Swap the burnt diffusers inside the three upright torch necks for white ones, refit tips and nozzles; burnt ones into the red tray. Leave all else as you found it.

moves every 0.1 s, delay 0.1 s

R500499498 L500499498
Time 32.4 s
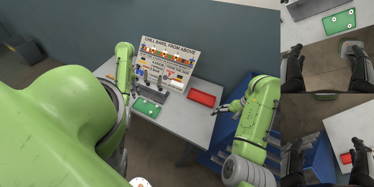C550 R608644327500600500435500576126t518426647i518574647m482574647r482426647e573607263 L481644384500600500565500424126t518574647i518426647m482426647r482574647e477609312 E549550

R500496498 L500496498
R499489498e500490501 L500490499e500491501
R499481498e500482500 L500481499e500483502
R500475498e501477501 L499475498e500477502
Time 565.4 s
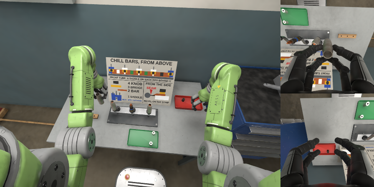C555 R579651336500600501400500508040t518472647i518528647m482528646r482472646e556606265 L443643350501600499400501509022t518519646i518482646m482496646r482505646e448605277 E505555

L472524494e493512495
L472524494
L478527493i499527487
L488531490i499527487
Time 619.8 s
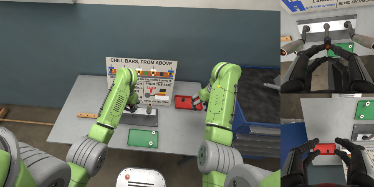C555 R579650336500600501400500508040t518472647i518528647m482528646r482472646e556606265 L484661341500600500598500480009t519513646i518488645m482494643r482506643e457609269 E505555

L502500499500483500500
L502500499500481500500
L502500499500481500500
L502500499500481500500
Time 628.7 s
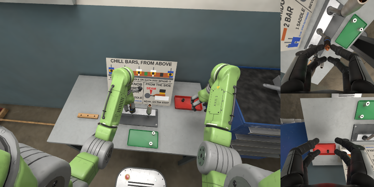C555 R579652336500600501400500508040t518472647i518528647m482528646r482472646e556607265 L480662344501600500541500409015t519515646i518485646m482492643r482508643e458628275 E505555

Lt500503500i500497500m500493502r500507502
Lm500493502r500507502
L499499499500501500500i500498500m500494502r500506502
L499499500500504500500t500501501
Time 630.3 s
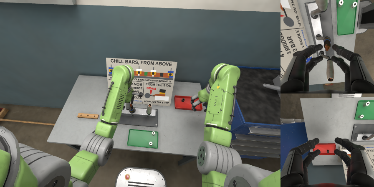C555 R579652336500600501400500508040t518472647i518528647m482528646r482472646e556607265 L480662347500600500472500404024t519520647i518480646m482480646r482520646e459625277 E505555

L501499502501519500500
L501499502501519499500
L501499501500519500500
L501499501500519500500
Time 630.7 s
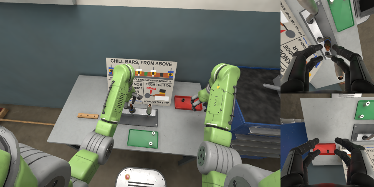C555 R579652336500600501400500508040t518472647i518528647m482528646r482472646e556607265 L481662349500600500446500416024t519520647i518480646m482480646r482520646e459624278 E505555

L502500501500518500500
L502500501500518500500
L502500501500519500500
L502500500500519500500
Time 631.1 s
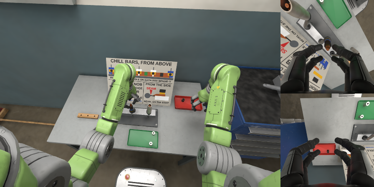C555 R579652336500600501400500508040t518472647i518528647m482528646r482472646e556607265 L482662350500600500424500435024t519520647i518480646m482480646r482520646e459622279 E505555

L502499501500519500500
L502499501500519500500
L503500500500519499500
L503500499500519500500
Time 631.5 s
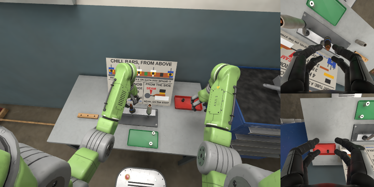C555 R579652336500600501400500508040t518472647i518528647m482528646r482472646e556607265 L483662350500600499409500460024t519520647i518480646m482480646r482520646e460621280 E505555

L502499500501519500500
L502499500501518500500
L503500499500518500500
L503500499500519500500
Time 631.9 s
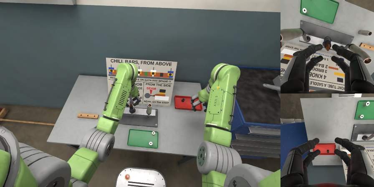C555 R579652336500600501400500508040t518472647i518528647m482528646r482472646e556607265 L485662351500600500401500487024t519520647i518480646m482480646r482520646e460620280 E505555

L502499499500519500500
L502499499500519500500
L503499499500519500500
L503499498500519500500
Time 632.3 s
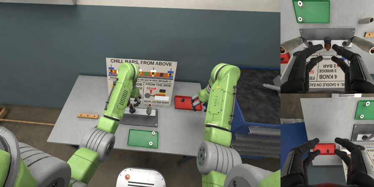C555 R579652336500600501400500508040t518472647i518528647m482528646r482472646e556607265 L486662351500600499401500516024t519520647i518480646m482480646r482520646e461618280 E505555

L502499498500519500500
L501500497500519500500
L502499497500519499500
L502499497500519499500
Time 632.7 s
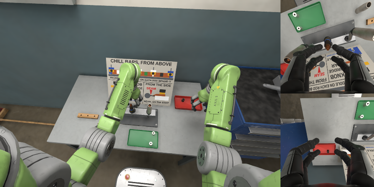C555 R579652336500600501400500508040t518472647i518528647m482528646r482472646e556607265 L487662350499600499410500544024t519520647i518480646m482480646r482520646e461617280 E505555

L502499497500519500500
L501499497500518500500
L501499497500518500500
L502499497501519500500
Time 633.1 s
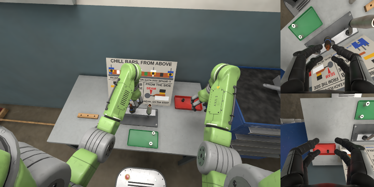C555 R579652336500600501400500508040t518472647i518528647m482528646r482472646e556607265 L488662349500600499426500568024t519520647i518480646m482480646r482520646e461616279 E505555

L502499496500519500500
L501499497500519500500
L501499497500519500500
L501500496500519500500
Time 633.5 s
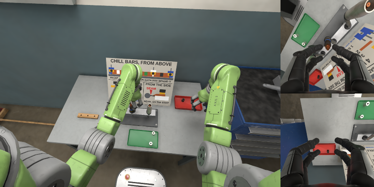C555 R579652336500600501400500508040t518472647i518528647m482528646r482472646e556607265 L489662348500600500449500586024t519520647i518480646m482480646r482520646e461615278 E505555

L501500496500519500500
L500500496500519500500
L500499496500518500500
L500499496500518500500
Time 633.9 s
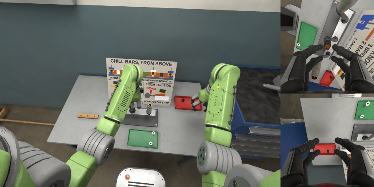C555 R579652336500600501400500508040t518472647i518528647m482528646r482472646e556607265 L490662347499600500476500597024t519520647i518480646m482480646r482520646e461614277 E505555

L500500496500519500500
L500500496500519499500
L499500496500519500500
L498500496500519500500
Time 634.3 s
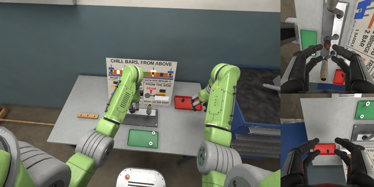C555 R579652336500600501400500508040t518472647i518528647m482528646r482472646e556607265 L490662345500600500504500600024t519520647i518480646m482480646r482520646e461613276 E505555

L499499496500519500500
Re500501501 L499499496500519500500e499492497
L498499496500519500500e499496497
L498500497500518500500e499502498
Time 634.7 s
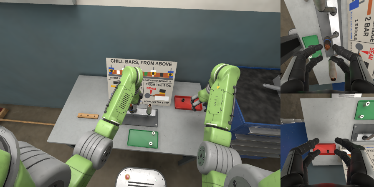C555 R579652336500600501400500508040t518472647i518528647m482528646r482472646e556608265 L490663344499600500533501594024t519520647i518480646m482480646r482520646e460611274 E505555

L498500497500518500500
L497499497500519500500
L497499496500519500500
L497499496500519499500e499503498
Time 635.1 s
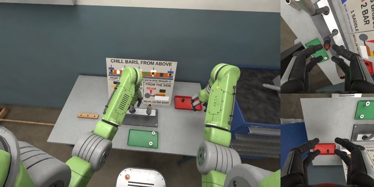C555 R579652336500600501400500508040t518472647i518528647m482528646r482472646e556608265 L489662343499600500559501581024t519520647i518480646m482480646r482520646e460611273 E505555

L497499497500519499500e499504498
L497500497500519500500e499502498
Re500498501 L497499498501519500500e499503499
L497500498500518500500e499502499
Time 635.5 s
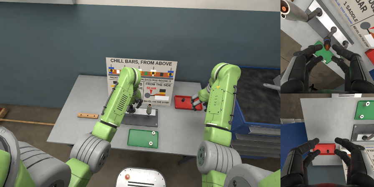C555 R579651336500600501400500508040t518472647i518528647m482528646r482472646e556607265 L488661342500600500580500560024t519520647i518480646m482480646r482520646e459611272 E505555

L497500497500518500500e499500499
L497499497500519500500e499500499
Re500499501 L496500498500519500500e499503499
L496499499500519500500e499502500
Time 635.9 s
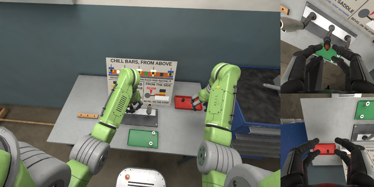C555 R579651336500600501400500508040t518472647i518528647m482528646r482472646e556607265 L487662341500600500594500535024t519520647i518480646m482480646r482520646e458611271 E505555

L497499499500519500500
L497499499500519500500
L496500498500518500500
L496500499500519500500
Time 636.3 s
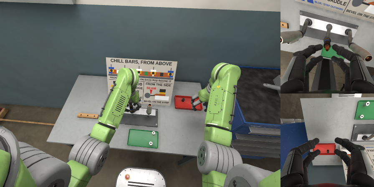C555 R579651336500600501400500508040t518472647i518528647m482528646r482472646e556606265 L485661341500600500600500507024t519520647i518480646m482480646r482520646e458611270 E505555

L497500500500518500500
L497500499500515500500
L498499499500511500500
hold
